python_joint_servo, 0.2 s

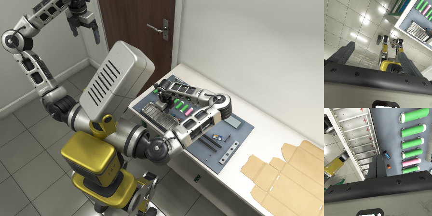R joints 104 32 -112 116 -91 73 9, 389 -103 74, 10 -3 -99, 96 -28 10, 0. L joints 163 44 -125 85 -44 115 -145, 343 283 448, 0 0 -100, 0 -100 0, 110. Torso joints 376. Base. Camera -281 -384 1076, 54 25 -80, 44 -90 2
right.servo_j([1.823, 0.558, -1.953, 2.026, -1.588, 1.277, 0.157])
right.gripper.move(0.000)
left.servo_j([2.838, 0.774, -2.186, 1.488, -0.771, 2.012, -2.523])
left.gripper.move(0.110)
torso.move(0.376)
base.move(0.000, 0.000, 0.000)

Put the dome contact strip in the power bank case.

right.servo_j([1.788, 0.476, -1.948, 1.962, -1.612, 1.263, 0.185])
left.servo_j([2.838, 0.772, -2.185, 1.486, -0.768, 2.013, -2.522])
